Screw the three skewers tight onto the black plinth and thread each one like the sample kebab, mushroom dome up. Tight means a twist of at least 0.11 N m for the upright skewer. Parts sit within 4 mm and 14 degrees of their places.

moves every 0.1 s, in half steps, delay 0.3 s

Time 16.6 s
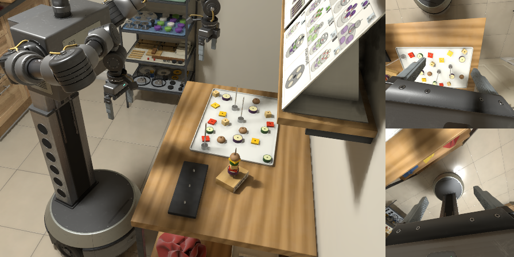C540 R435713531500600500454500411110e418637474 L517698616500600500546500589110e490624671

hold
B500500498
B500500492
B500500483
B500500473
R498500496 L498500496 B500500464
B500500456
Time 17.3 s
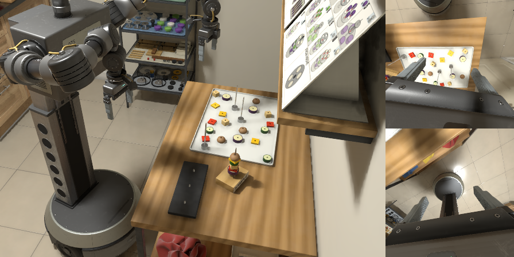C540 R434713530500600500453500412110e417637473 L517698614500600500547500588110e490624670

L498498496 B500500449
R497500499 L498498496 B500500442
B500500435
L499500498 B500500429
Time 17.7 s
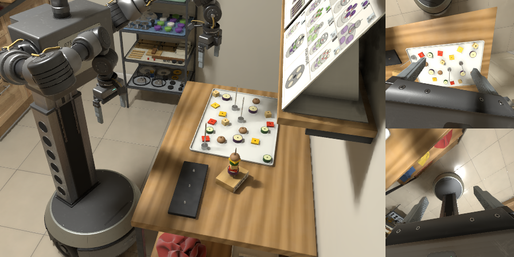C540 R426713523500600500444500417110e405637469 L518698598500600500556500583110e497624657

B500500424
L499500498 B500500419
B500500416
B500500414
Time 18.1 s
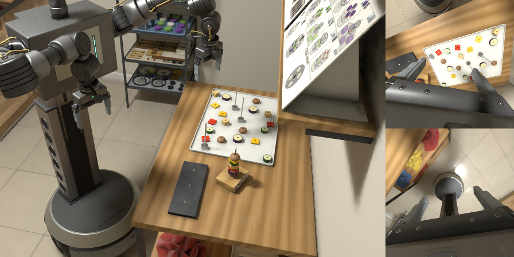C540 R411713513500600500429500429110e381637464 L515698569500600500570500571110e505624633

B500500413
L498498501 B500500412
B500500412
B500500413
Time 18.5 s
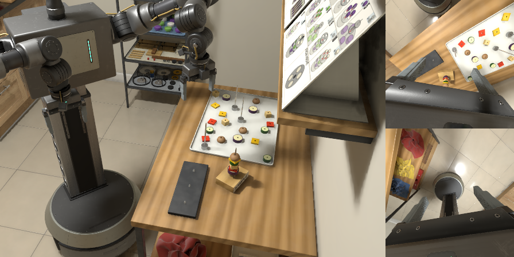C540 R390713504500600500415500448110e349637463 L504698534500600500585500552110e509624599

B500500415
B500500419
B500500422
B500500427
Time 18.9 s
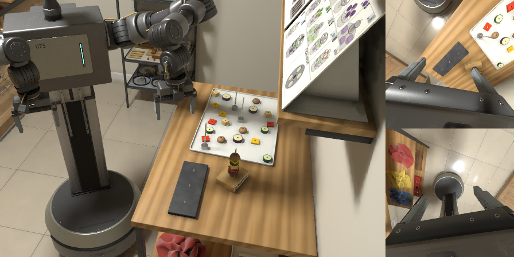C540 R366713501500600500404500470110e316637472 L484698501500600500596500530110e505624563

L501500502 B500500433
B500500439
B500500447
L503500501 B500500454
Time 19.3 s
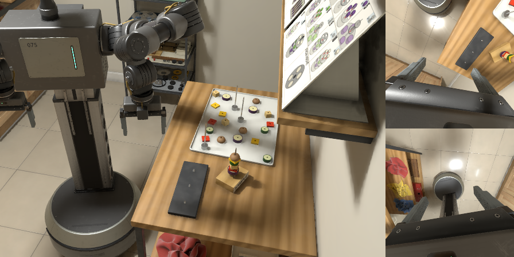C540 R345713503500600500400500492110e290637485 L460698478500600500600500508110e494624533

B500500463
L503500503 B500500470
B500500479
R502500499 B500500488
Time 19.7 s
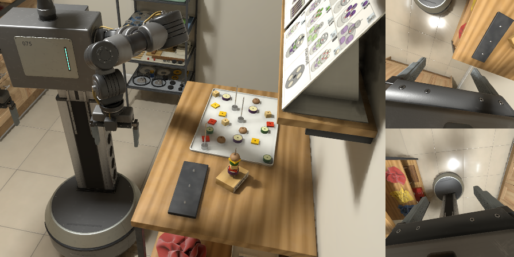C540 R331713507500600500400500507110e273637499 L441698465500600500600500493110e482624513

L503500501 B503500496
B511500500
R502500499 B525500502
B539500501
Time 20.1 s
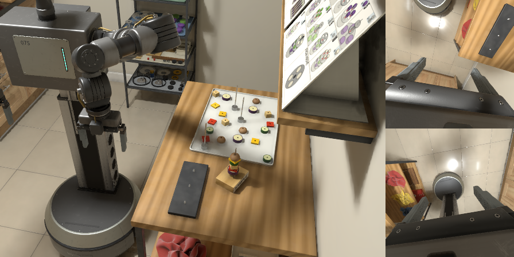C540 R326713509500600500401500512110e266637505 L434698462500600500599500488110e476624506

B551500501
B559500501
R499502494 L499502494 B564500501
B566500501
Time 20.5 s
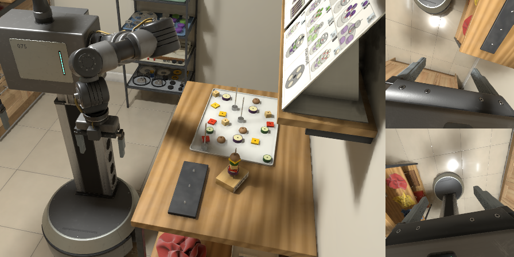C540 R326713499500600499401500512110e266637496 L434698452500600499599500488110e476624497

B563500501
B557500501
B548500500
B537500500
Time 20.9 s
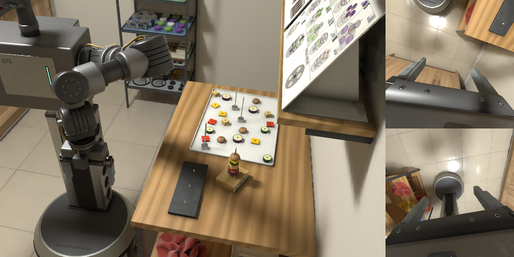C540 R323713471500600500401500512110e263637471 L431698425500600500599500489110e473624472

B523500500
B509500501
B501500505
B500500513
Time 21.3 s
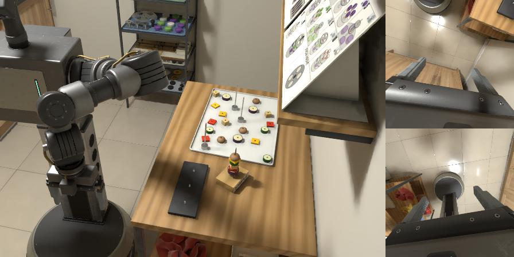C540 R320714452500600501401500511110e261637450 L429699406500600501599500489110e471624452

B501500523
L503502497 B502500533
R504502494 B503500541
B504500549
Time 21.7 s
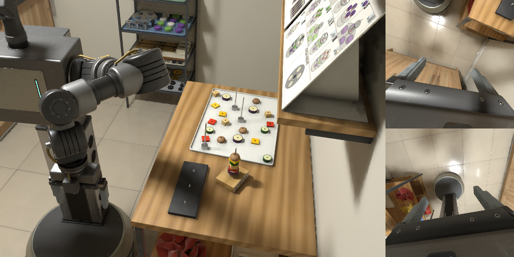C540 R322713452500600500400500509110e262637447 L432698408500600500600500491110e472624452

B504500556
L503498505 B504500563
B505500569
R502500499 B505500575
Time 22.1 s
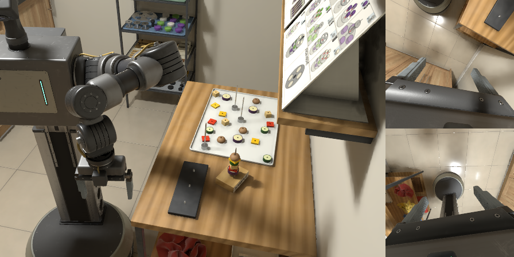C540 R334714446500600500400500497110e273637435 L448698416500600500600500503110e481624464

L502502499 B506500580
B506501584
B506501584
B506501586
